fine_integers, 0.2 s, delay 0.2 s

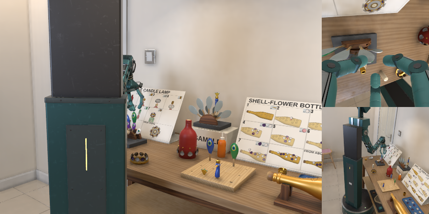R 462 -125 184, -28 -26 -92, -91 -24 34, 32, tips 0 -24 152, 21 12 152, -22 13 153. Base. Camera -1009 -168 424, 99 -6 -16, -6 -100 2
46221,-12508,18365,22127,-16395,-962,3210,0,-2405,15218,2069,1195,15222,-2174,1255,15296,0,0,0

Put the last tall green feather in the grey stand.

41047,-18074,20330,22180,-16663,107,4303,0,-3004,15218,2568,1494,15222,-2574,1455,15196,-7,2,-2
